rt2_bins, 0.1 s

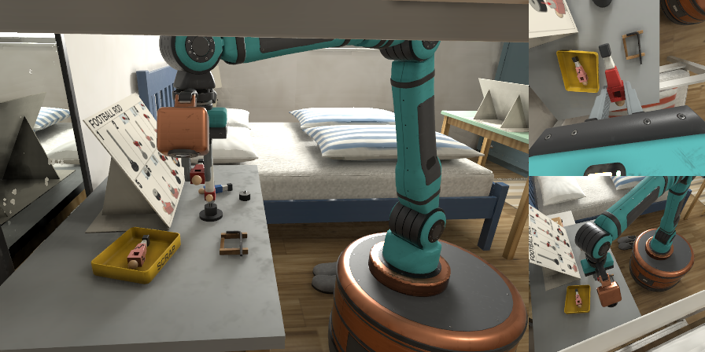R 641 461 187, 0 1 -100, -98 -19 0, 25. Camera 451 1026 414, 11 -92 -37, -99 -12 2

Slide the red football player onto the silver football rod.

0 130 113 139 128 128 128 255
